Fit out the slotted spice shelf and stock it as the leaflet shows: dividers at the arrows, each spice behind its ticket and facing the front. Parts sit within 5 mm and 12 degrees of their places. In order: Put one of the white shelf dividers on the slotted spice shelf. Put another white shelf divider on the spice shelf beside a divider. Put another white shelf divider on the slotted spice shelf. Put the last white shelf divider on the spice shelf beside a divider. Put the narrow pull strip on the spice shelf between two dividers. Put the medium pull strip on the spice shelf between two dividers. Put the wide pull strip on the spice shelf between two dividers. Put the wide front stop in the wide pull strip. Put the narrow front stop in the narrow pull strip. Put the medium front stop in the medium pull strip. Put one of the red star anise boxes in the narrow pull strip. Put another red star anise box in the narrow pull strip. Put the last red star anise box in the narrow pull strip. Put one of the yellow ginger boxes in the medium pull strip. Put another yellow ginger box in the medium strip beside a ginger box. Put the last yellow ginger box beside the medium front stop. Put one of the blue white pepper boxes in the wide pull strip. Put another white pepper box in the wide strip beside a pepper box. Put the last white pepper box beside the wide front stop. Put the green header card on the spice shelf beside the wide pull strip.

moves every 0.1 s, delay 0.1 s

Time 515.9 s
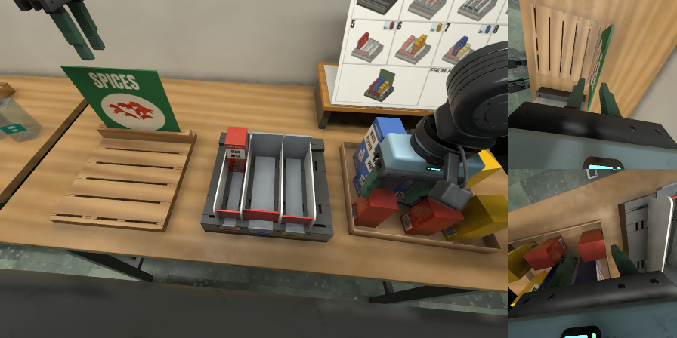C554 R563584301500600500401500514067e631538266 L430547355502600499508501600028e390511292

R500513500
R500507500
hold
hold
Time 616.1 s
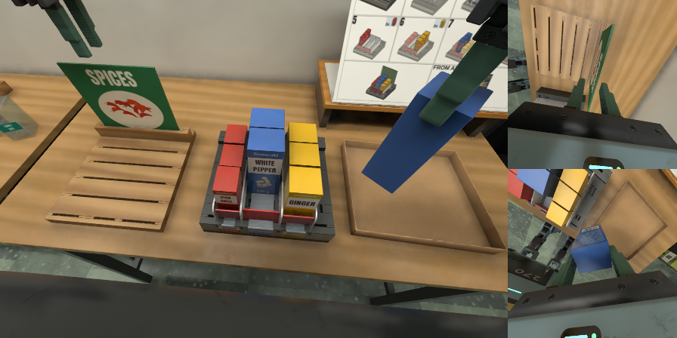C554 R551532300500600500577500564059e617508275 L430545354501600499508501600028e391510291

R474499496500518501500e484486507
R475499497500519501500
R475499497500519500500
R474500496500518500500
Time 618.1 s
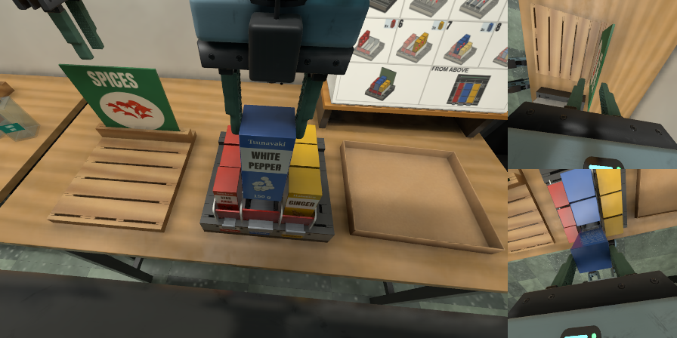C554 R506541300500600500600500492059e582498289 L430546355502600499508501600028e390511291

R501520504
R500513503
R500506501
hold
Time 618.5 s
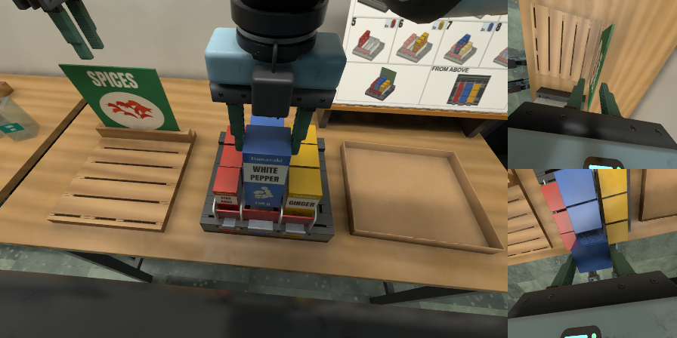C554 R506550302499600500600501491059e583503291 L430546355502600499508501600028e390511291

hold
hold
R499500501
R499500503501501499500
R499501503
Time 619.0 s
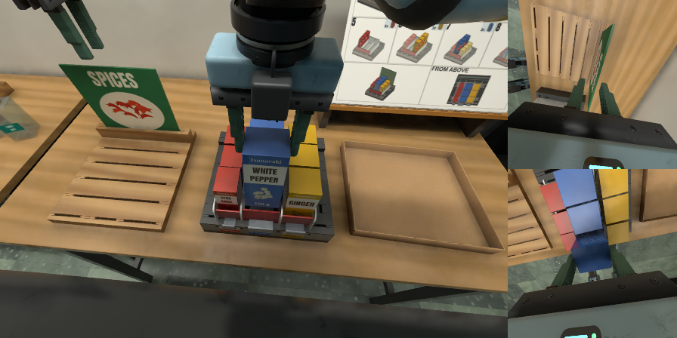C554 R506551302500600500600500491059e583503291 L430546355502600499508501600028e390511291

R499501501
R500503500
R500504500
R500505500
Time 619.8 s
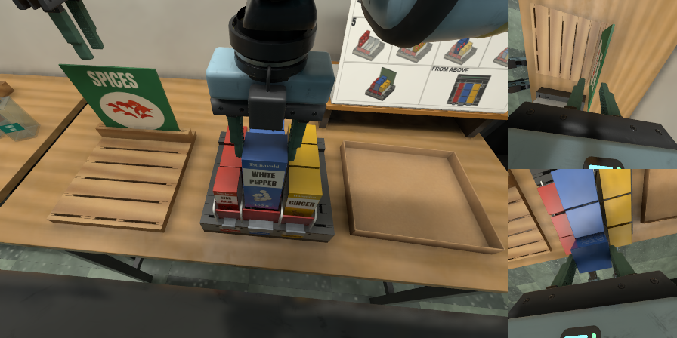C554 R506554303500600500600500491059e582505292 L430546355502600499508501600028e390511291

R500505500
R500506500
R500506500
R500505500
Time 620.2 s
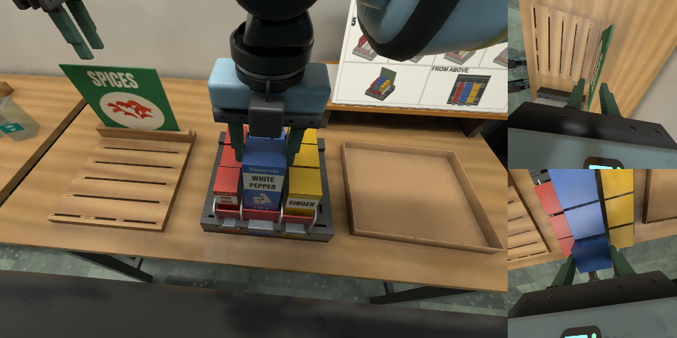C554 R506557303500600500600500491059e583506293 L430546355502600499508501600028e391511291

R500505500
R500505500
R500505500
R500505500e500499500
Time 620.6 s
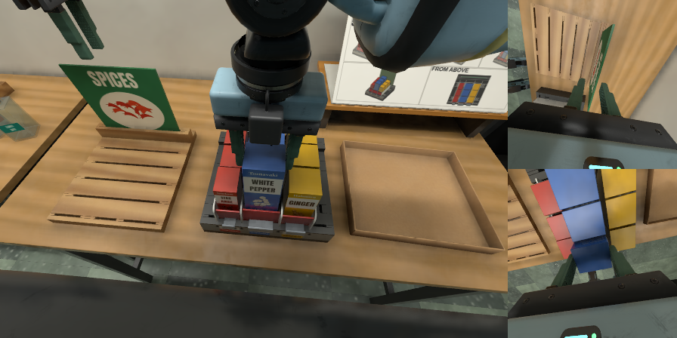C554 R506559303500600500600500491059e583507293 L430546355502600499508501600028e390511291

R500505500
R500505500
R500506499
R500505500
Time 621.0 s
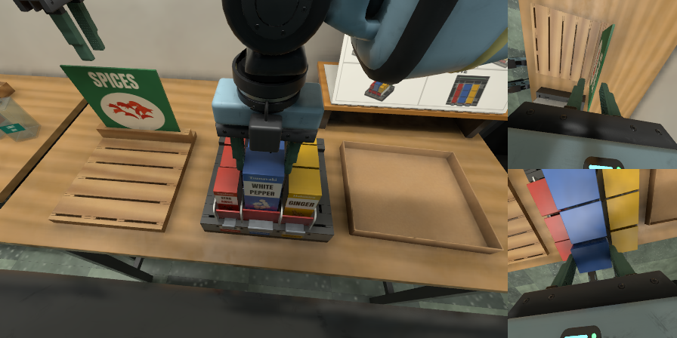C554 R506563303500600500600500491059e583508293 L430547355502600499508501600028e390511292

R500505500
R500505500
R500505500
R500504500
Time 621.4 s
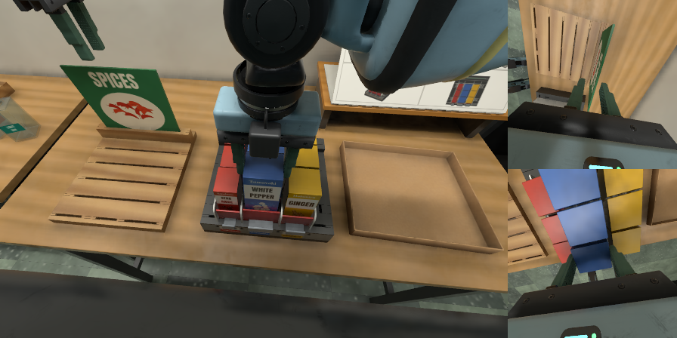C554 R506565303500600500600500491059e583510294 L430547355502600499508501600028e390511292

R500503499
R500500500
hold
hold
hold
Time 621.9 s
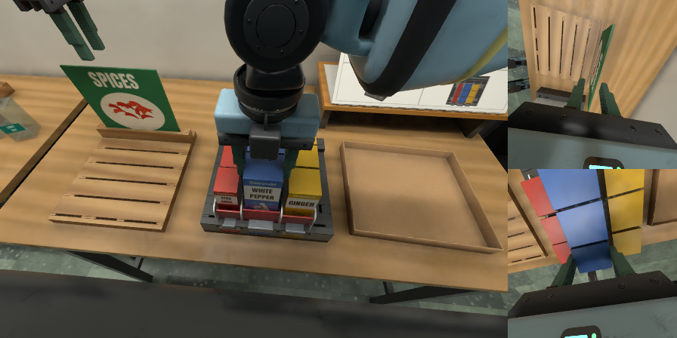C554 R506566303500600500600500491059e583510294 L430547355502600499508501600028e390511292

hold
hold
R500500499500500500514
R500500499500500500510
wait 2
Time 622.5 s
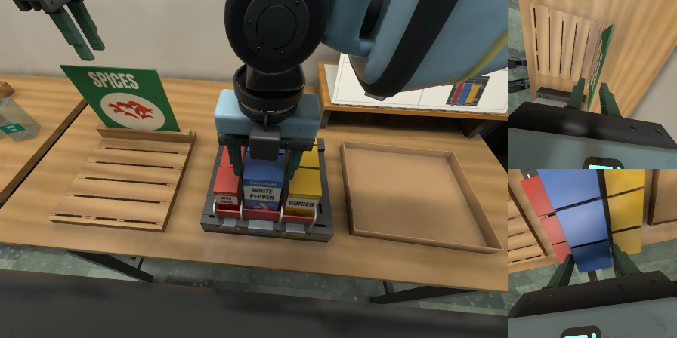C554 R506566303500600500600500491069e583510294 L430547355502600499508501600028e390511292

R500499500
R500494500
R500489500
R500483500
R500480500
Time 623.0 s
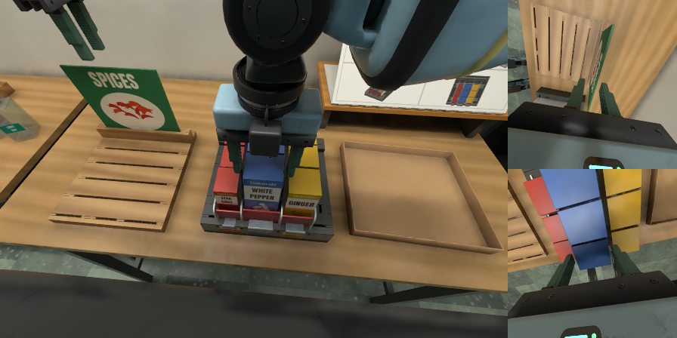C554 R506563303500600500600500491069e583509294 L430547355502600499508501600028e390511292

R500483500
R500489501
R500494500
R500498500
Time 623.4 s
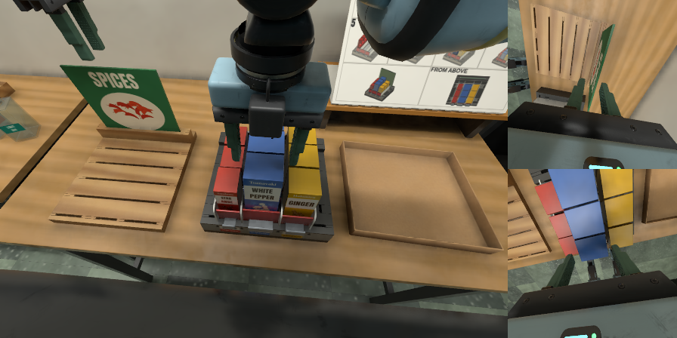C554 R506556303500600500600500491069e583506293 L430547355502600499508501600028e390511292

hold
hold
R505498500500500500503
R512496499500500500508
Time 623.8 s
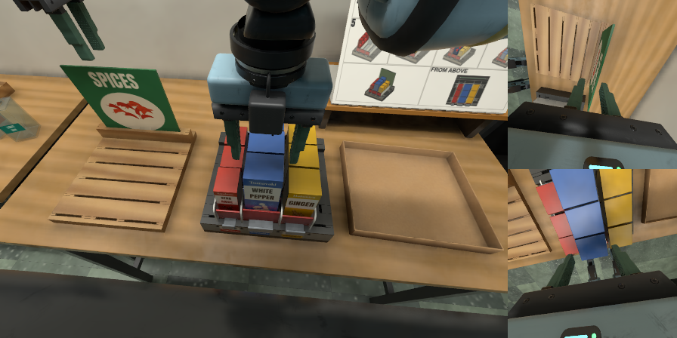C554 R506555303500600500600500491069e583506292 L430547355502600499508501600028e390511292

R521494499
R528493498500500500506
R537494499e533499487
R544496500500500499505
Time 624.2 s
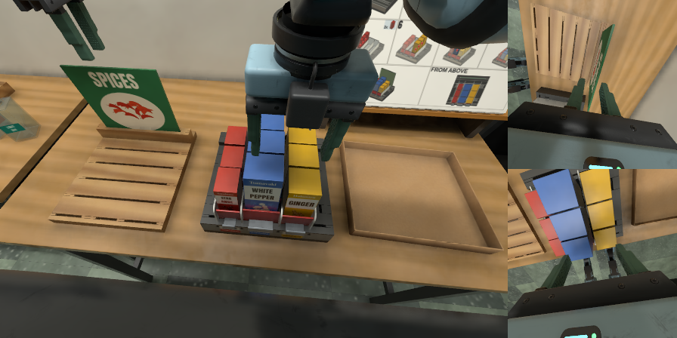C554 R517553302500600501600500491083e591506290 L430547355502600499508501600028e390511292

R548499500
R550501500500499500504
R551501500
R550500499499500500505e539509472
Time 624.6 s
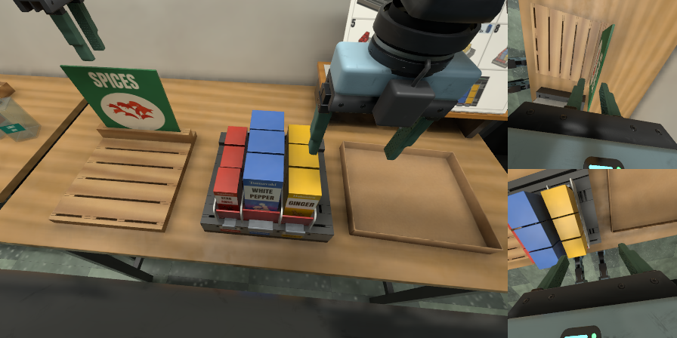C554 R538552302500600501600500492092e609509282 L430547355502600499508501600028e390511292

R550500500
R550500500500500500505
R550501500
R549502501500500499504
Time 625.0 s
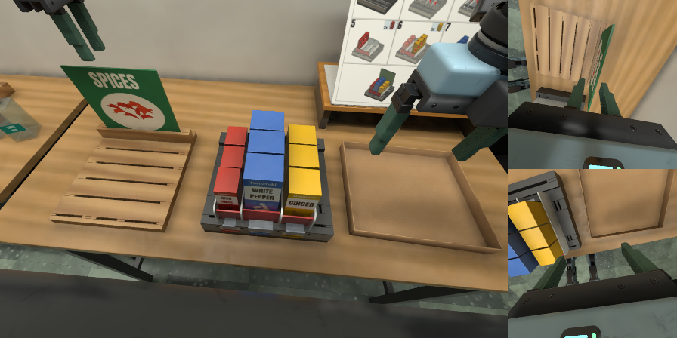C554 R560553302499600501600501492102e626514268 L430547355502600499508501600028e390511292

R548502501e523510469
R546501500500499499503
R540500500500499500500
R532501501
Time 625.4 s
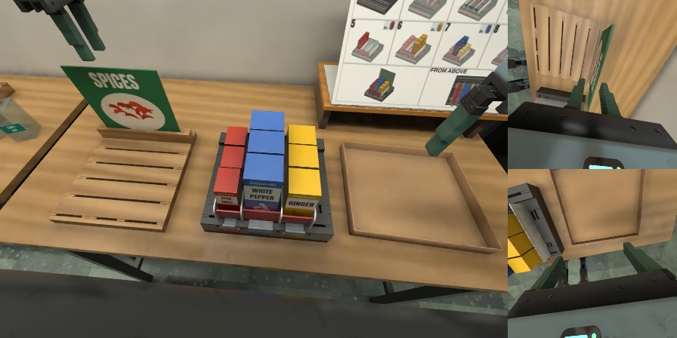C554 R581553302500600501600500493109e637520254 L430547355502600499508501600028e390511292

R523500501
R515500500
R507500499
hold
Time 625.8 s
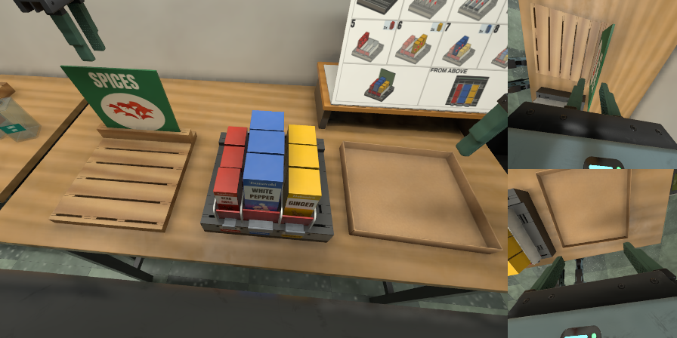C554 R590554302500600500600500493109e640523248 L430547355502600499508501600028e390511292

hold
hold
L501505504500500500503
L501510507
L501517508500500500495
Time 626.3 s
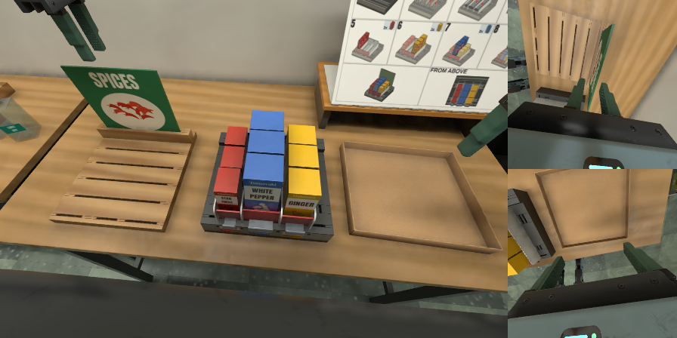C554 R590553302500600500600500493109e640523248 L430548356502600499508501600031e391511292

L501522507
L500525504
L499523501
L499518500
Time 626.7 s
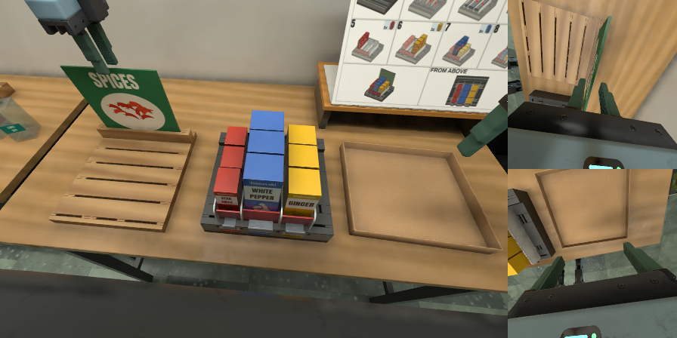C554 R590553302500600500600500493109e640523247 L430557358502600499508501600026e391515294

L500513500
L500507500
L500502500
hold
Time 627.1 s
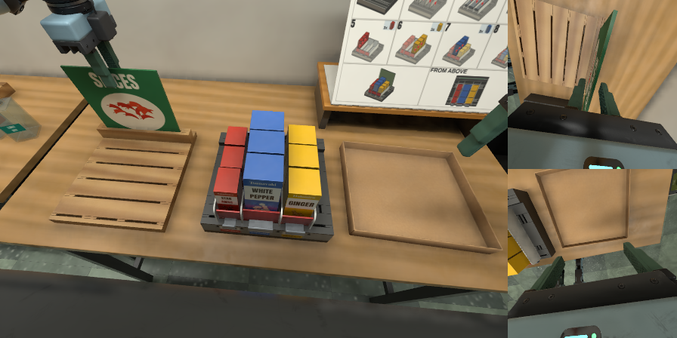C554 R590553302500600500600500493109e640523247 L430563358502600499508501600026e390518294

L501500500500500500474
hold
L500500500
hold
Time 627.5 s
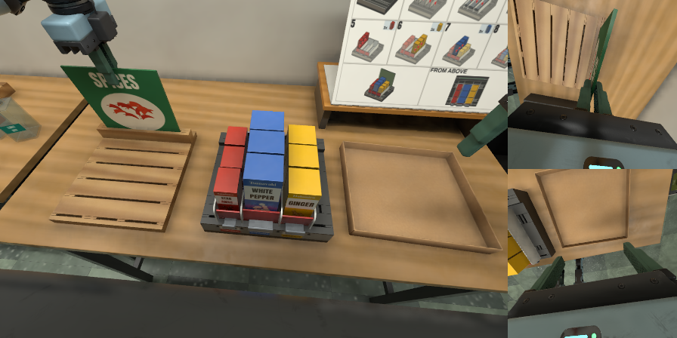C554 R590553302500600500600500493109e640523247 L430563358502600499508501600004e390518294

hold
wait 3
L500494500
L500488500
L501483500
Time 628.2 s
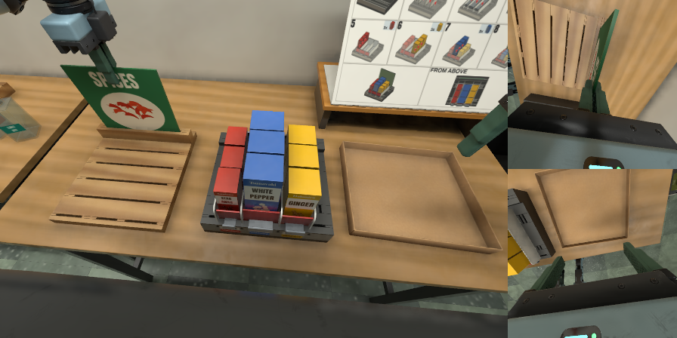C554 R590553302500600500600500493109e640523247 L430562358502600499508501600003e390518293

L501480499
L500479499
L499479499
L501478500
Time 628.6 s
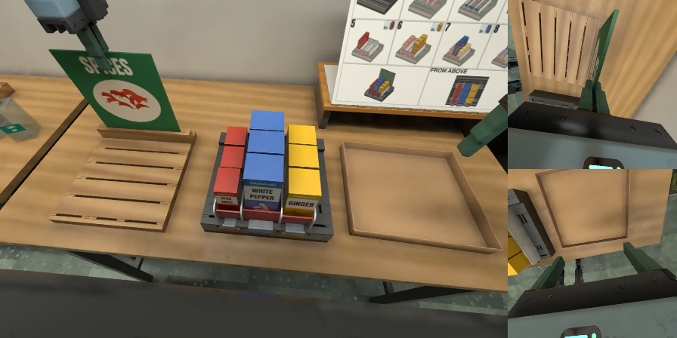C554 R590553302500600500600500493109e640523247 L430554358502600499508501600003e391514294

L505476500
L516478498
L527483497e516487505
L538490496
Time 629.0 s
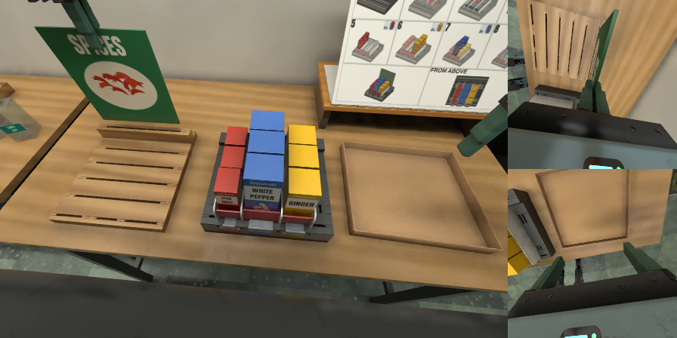C554 R590553302500600500600500493109e640523248 L433544358502600499508501600003e395510295

L545497494
L547500494
L547500494
L547500494
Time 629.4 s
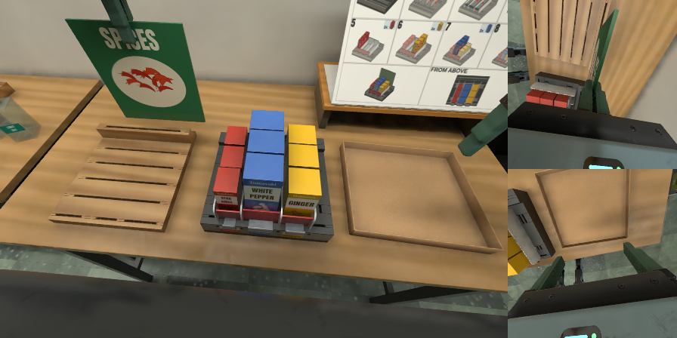C554 R590553302500600500600500493109e640523247 L452541355501600499508501600003e404507298

L548501494
L547500494e531494508
L546500494
L546499494
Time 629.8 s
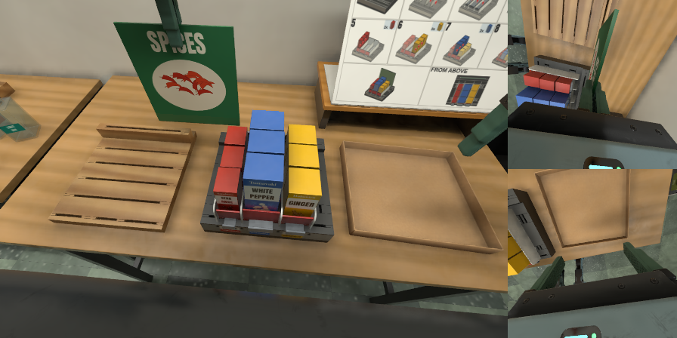C554 R590553302500600500600500493109e640523247 L473541353501600499508501600003e417505302

L547500494
L547500494
L547500493
L544500492
